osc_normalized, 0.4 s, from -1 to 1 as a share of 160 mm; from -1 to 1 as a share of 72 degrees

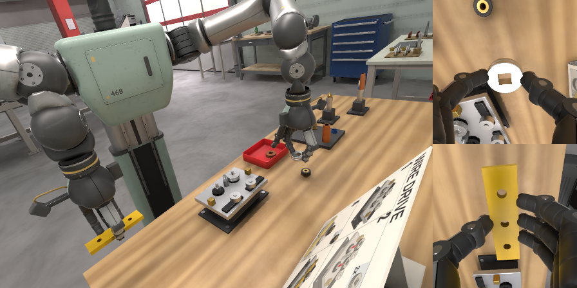R 453 -220 154, 0 0 -100, -99 -16 0, 24, tips 0 -21 145, 23 20 145, 0 20 146, -23 20 146. L 539 268 132, 0 0 -100, 98 -22 0, 32, tips 0 26 144, 23 -87 141, 0 -24 146, -23 -83 143. Base. Camera 897 -206 497, -76 46 -46, 58 79 -17

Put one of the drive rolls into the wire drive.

[0.000, 0.000, 0.000, 0.000, 0.000, 0.000, 0.86, 0.000, 0.000, 0.000, 0.000, 0.000, 0.000, 0.000, 0.000, 0.000, 0.000, 0.000, 0.000, -0.278, -0.396, 0.059, 0.000, 0.000, 0.061, 0.72, 0.000, 0.000, 0.000, 0.000, 0.000, 0.000, 0.000, 0.000, 0.000, 0.000, 0.000, 0.000, 0.000, 0.000, 0.000]
